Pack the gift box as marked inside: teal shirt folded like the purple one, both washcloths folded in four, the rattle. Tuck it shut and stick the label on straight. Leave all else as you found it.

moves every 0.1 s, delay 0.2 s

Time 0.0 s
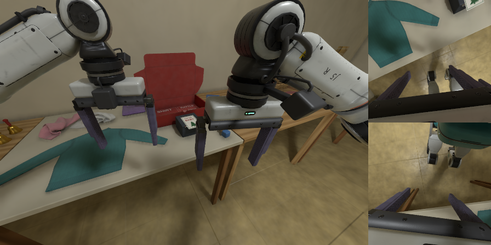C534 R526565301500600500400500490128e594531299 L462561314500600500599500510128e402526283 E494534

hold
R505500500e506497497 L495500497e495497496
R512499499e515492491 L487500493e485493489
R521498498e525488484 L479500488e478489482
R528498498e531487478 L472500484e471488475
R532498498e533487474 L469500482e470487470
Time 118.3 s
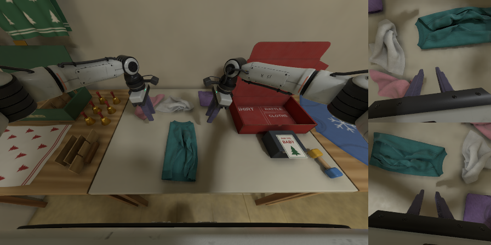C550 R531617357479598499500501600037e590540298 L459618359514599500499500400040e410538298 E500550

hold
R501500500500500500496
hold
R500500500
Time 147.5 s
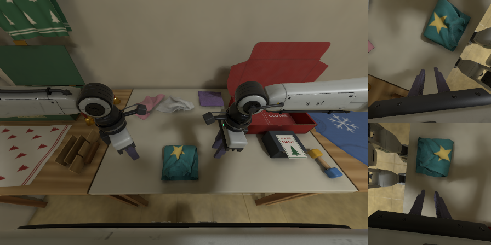C550 R532613309492600500500500600031e608529288 L450612306500600500561500421034e382529277 E500550

R504501516500500497500 L487498516500485500500
R503500516500500497500 L488498516501485500503
R501500515501500498500 L489498516501484500500
R500500514501500498503 L490499516500484501500
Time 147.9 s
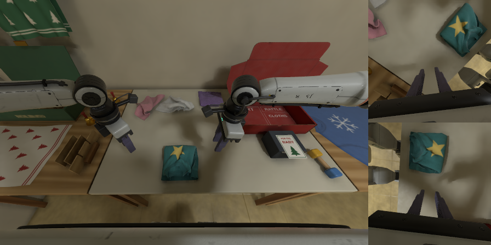C550 R534613316495600499501501600036e605529290 L443611313500600499578500438037e380528276 E500550

R499501513500500498500 L493499514500486501500
R499500511500500498500 L495500512500488500500
R499500508 L496500509500490500500
R498499506501500499500 L498500506500493500500
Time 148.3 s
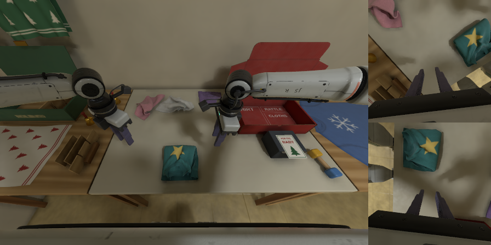C550 R534613322498600499501501600039e601529292 L440611320499600500590500457037e381528276 E500550

L499500503
hold
hold
hold
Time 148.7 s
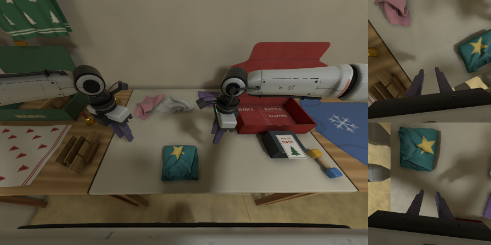C550 R533613324500600500501500600039e600529293 L439611322500600499594500465037e381529277 E500550

R492500501498500500504
R484500502496500500503
R477501503495500500500
R473501503495500500500e470501514
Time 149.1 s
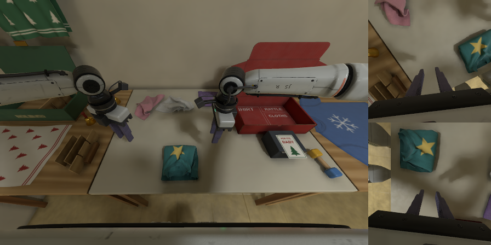C550 R530613325500600497501503600043e596530295 L439611322500600500594500465037e381529277 E500550

R472501502494500500500
R473501501494500500504
R474503501494499500500
R475503501494499500506
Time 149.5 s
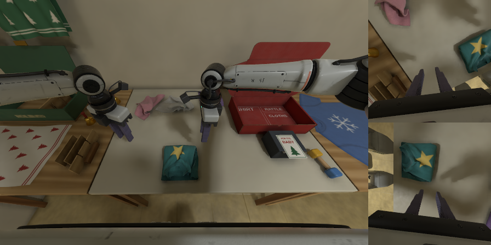C550 R518613326500599488501512599042e584531301 L439611322500600500594500465037e381529277 E500550

R475503501495500500500
R476504500495500500500
R478505500494500501500
R479506500493500501503
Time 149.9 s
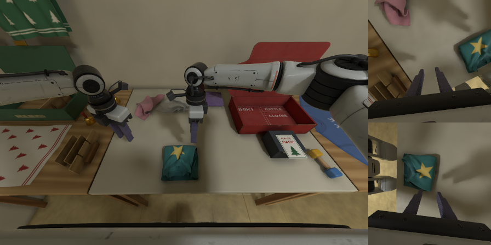C550 R507615326501598479500521598048e571534304 L439611322500600500594500465037e381529277 E500550

R479511499493500500500
R480517497493500500500
R484521496493500500500
R489523496494500500500
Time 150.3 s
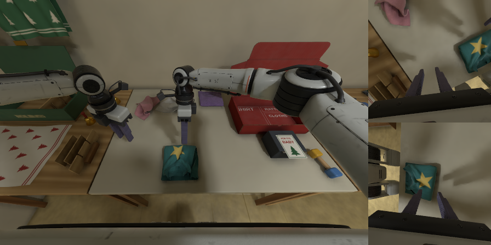C550 R498620325500595468500532595051e558541304 L439611322500600500594500465037e381529277 E500550

R494523496497500500500
R498521497499500500505
R500517498
R500512499
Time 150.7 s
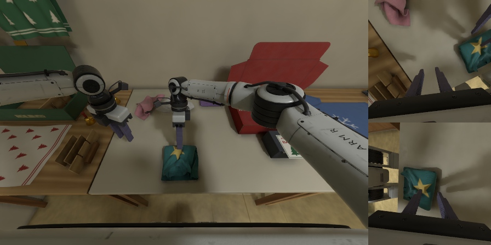C550 R495629324500592462500538592051e550548303 L439611322500600500594500465037e381529277 E500550

R500506500
R500502500
R500501500500500500497
hold
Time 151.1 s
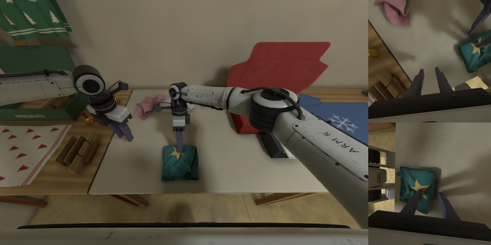C550 R495633323500593462500538593056e550550302 L439611322500600500594500465037e381529277 E500550

hold
R500500500500500500507
hold
hold
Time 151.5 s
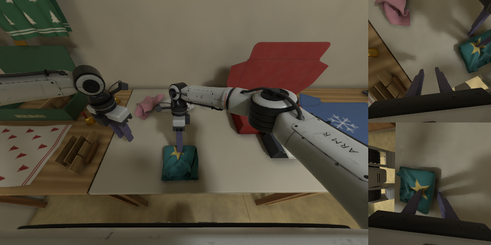C550 R495633323500593462500538593053e550550302 L439611322500600500594500465037e381529277 E500550

hold
R501500499501500500500
R501501498
R501502498
R501502497500501500494
R501502496
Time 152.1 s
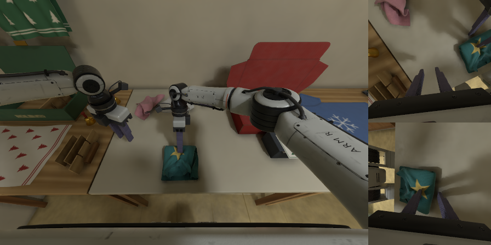C550 R495633323500593463500537593052e551550302 L439611322500600500594500465037e381529277 E500550

R501502496501500501481
R501503497
R500503498500500500490
R500503500499500500490
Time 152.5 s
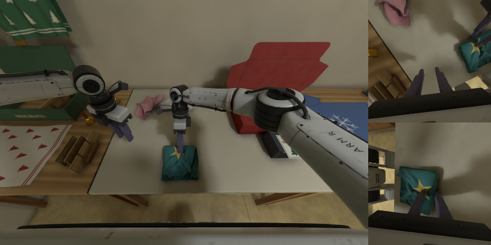C550 R496634321499593464500536593034e554550303 L439611322500600500594500465037e381529277 E500550

R500502501500500500490
R500502501500500500490
R500502502500500500490
R500501501500500500493
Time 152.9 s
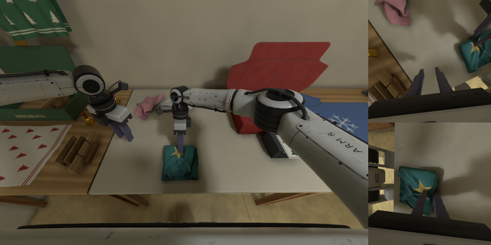C550 R496635321500593463501537593015e553550302 L439611322500600500594500465037e381529277 E500550

R500500500500500500493
R500501500500500500495
R500501500500500500495
R500501499500500500495
hold
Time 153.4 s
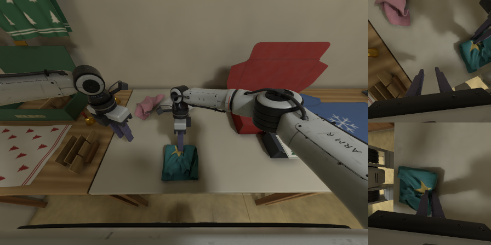C550 R496635322499593463501537593010e553551302 L439611322500600500594500465037e381529277 E500550

hold
R500502500
hold
hold
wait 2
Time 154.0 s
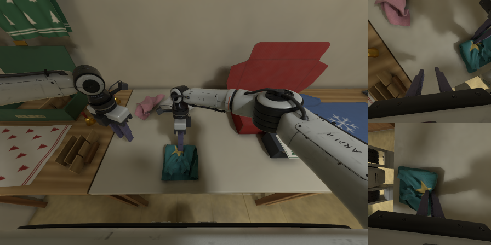C550 R496635322499593463501537593009e553551302 L439611322500600500594500465037e381529277 E500550

hold
R500494498501500499500
R500486496502500499500
R500479494503500500500
R501473493503500500500
R502471492503500500500
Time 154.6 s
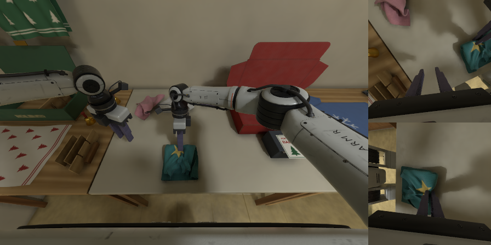C550 R496630320500594466501534594008e557547303 L439611322500600499594500465037e381529277 E500550

R502471492503500499500
R501472490503501499500
R500472488503503500500e513478501
R501471488503503500500
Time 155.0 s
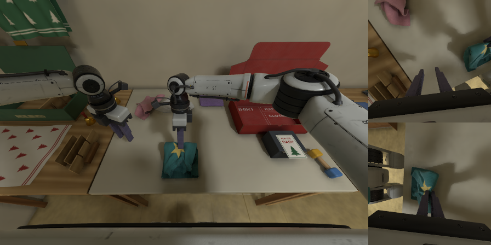C550 R496617316500596472502528596008e563538304 L439611322500600499594500465037e381529277 E500550

R503471489503503500500
R503472489503503500500
R504471491503504499500
R507471494503507499500
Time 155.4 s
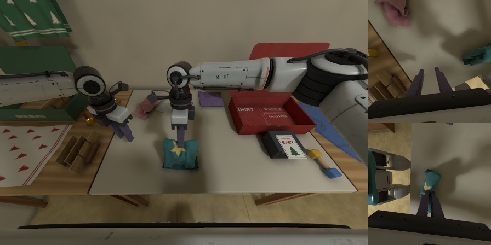C550 R497605311499597477506523597008e569529304 L439612322500600499594500465037e381529277 E500550

R509470497502510500500
R512468500501513500500
R514468502501514499500
R515471503501515499500
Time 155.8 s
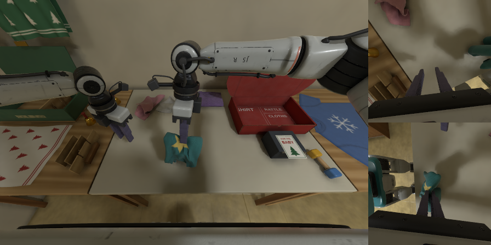C550 R501592310496598481521519596008e576521301 L439611322500600499594500465037e381529277 E500550

R516477503501515499500
R516484502501515500500e519487490
R515490503500516500500
R515494504499516500500
